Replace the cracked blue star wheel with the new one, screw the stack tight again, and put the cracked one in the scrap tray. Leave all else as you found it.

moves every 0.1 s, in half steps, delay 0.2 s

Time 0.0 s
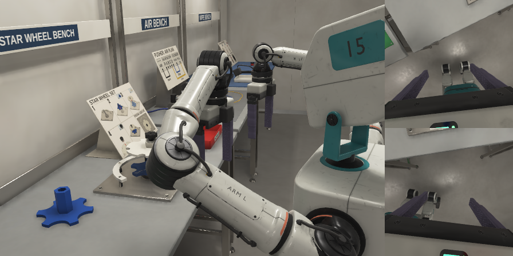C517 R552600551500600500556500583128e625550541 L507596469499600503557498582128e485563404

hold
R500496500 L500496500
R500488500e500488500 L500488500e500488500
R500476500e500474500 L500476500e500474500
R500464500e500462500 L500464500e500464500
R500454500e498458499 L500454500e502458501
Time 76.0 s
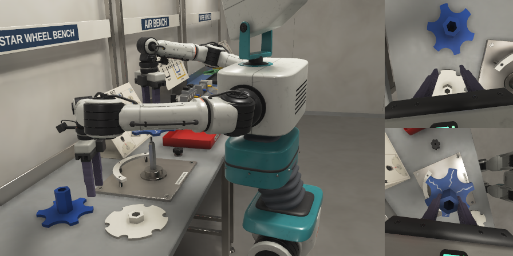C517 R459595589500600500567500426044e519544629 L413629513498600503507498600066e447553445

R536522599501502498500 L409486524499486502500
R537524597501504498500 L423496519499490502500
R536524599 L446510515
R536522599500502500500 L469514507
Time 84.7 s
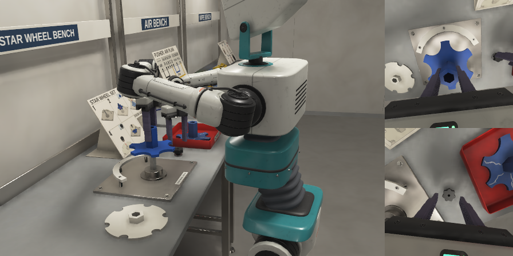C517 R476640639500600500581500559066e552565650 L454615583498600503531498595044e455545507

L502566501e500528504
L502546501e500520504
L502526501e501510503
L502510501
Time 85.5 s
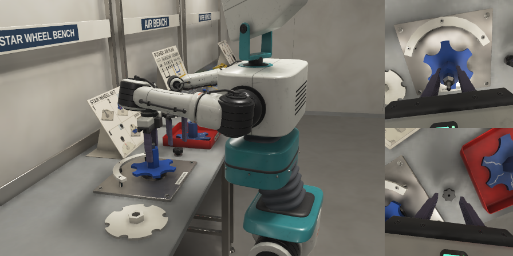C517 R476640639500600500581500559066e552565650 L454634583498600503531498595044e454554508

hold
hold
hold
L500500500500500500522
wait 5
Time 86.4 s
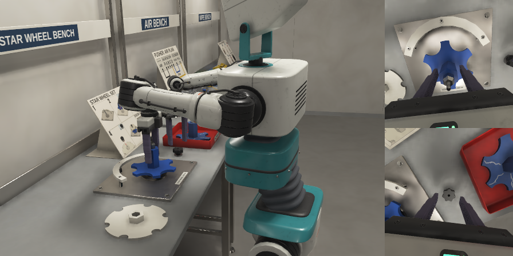C517 R477640639500600500581500559066e552565650 L454634583498600503531498595066e454554508

L500492500
L504470501
L506444502
L504420500
L500408489
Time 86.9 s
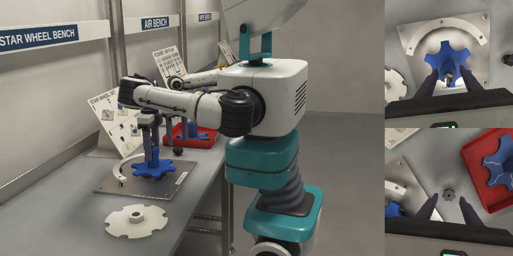C517 R476640639500600500581500559066e552565650 L454632583498600503531498595066e454553508

L496414468
L493434443
L491468415
L490496397
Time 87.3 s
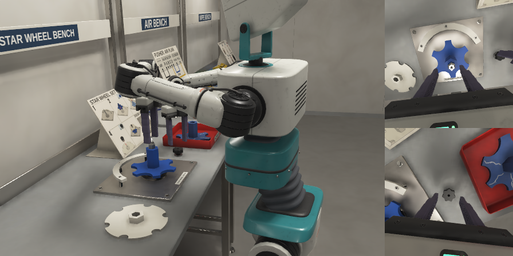C517 R477640640500600500581500559066e552565650 L454612578498600503531498595066e454544504

L489514394
L488522396498498499500e479500401
L488524396
L489524394
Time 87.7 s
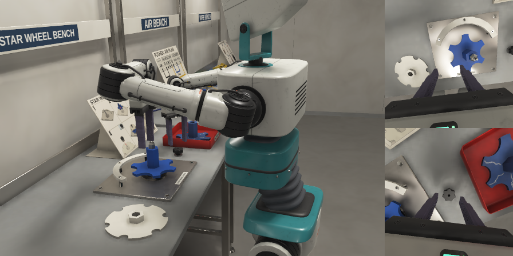C517 R476640639500600500581500559066e552565650 L452611557497600504531497595066e447541483

L491524395498498499500
L492526396
L492528397
L491534399e520518402
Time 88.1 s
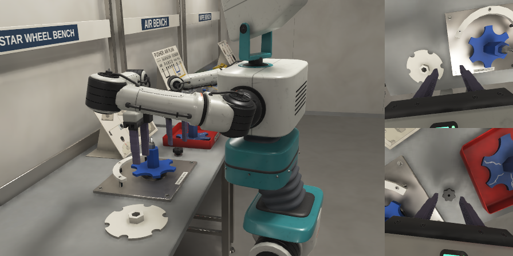C517 R476640639500600500581500559066e552565650 L450616534497600504530497595066e445543461

L491544404e525522406
L494558413498498499500e527530418
L496570429
L498572452
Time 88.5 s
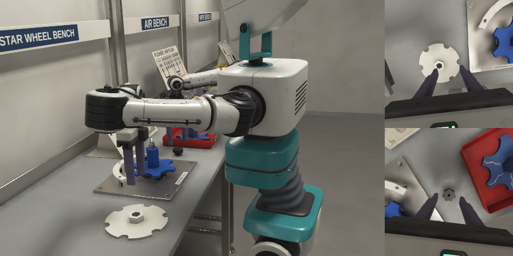C517 R477640639500600500581500559066e552565650 L448624513497600504529497596066e450548439

L499560476500500500500
L501542492
L501520498
hold
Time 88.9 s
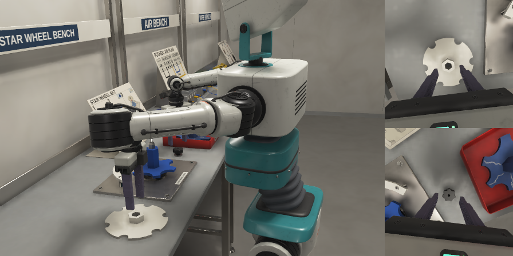C517 R477640639500600500581500559066e552565650 L448638504498600503529497596066e453555429

hold
L497514501
L497528501
L498538499
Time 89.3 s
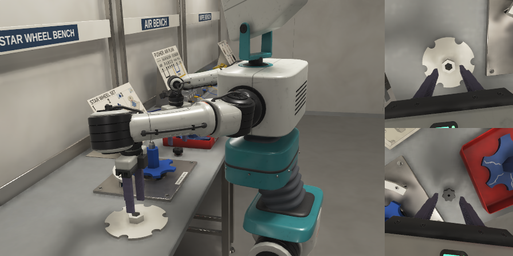C517 R477640639500600500581500559066e552565650 L448640504498600503529497596066e453556429

L500538500
L500532500
L500524500
L500514500
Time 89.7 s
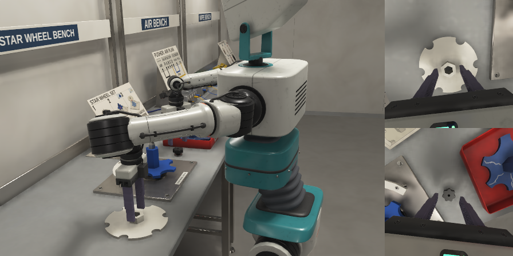C517 R477640639500600500581500559066e552565650 L448648504498600503529498596066e452559431

hold
hold
L500498500500500500465
hold
hold
